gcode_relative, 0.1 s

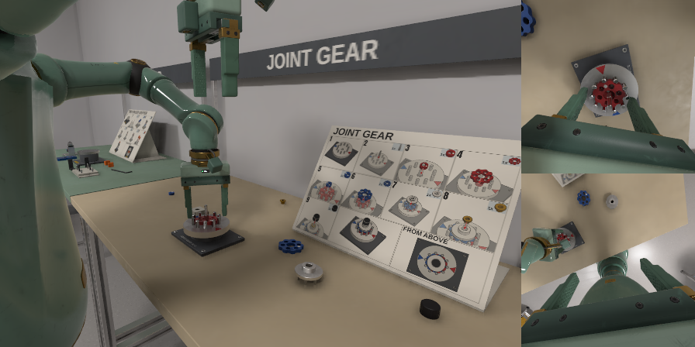R 358 -36 351, 0 0 -100, 0 -100 0, 110. L 414 173 70, 0 0 -100, -95 32 0, 71. Base. Camera 180 -487 338, 49 84 -24, 86 -50 0

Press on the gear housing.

T2 G91 G1 X0.0 Y0.0 Z0.0 A0.0 B0.0 C0.0 S71.6
